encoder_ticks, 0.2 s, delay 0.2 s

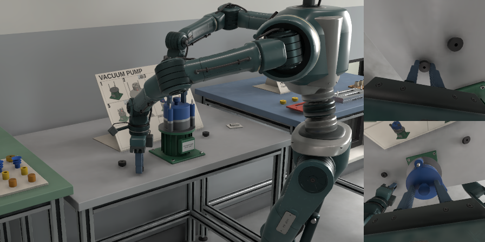R joints 97 6 -103 83 -82 78 106, 451 39 200, 0 0 -100, -50 -87 0, 50. L joints 78 38 -111 80 -96 61 67, 496 239 16, 0 1 -100, 37 -93 -1, 26. Torso joints 460. Base. Camera -211 1540 655, 37 -87 -31, -92 -39 0
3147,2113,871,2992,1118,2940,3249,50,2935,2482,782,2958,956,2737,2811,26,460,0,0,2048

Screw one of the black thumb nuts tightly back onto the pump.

3188,2119,906,2995,1151,2985,3202,50,2949,2491,786,2976,959,2751,2827,0,460,0,0,2048
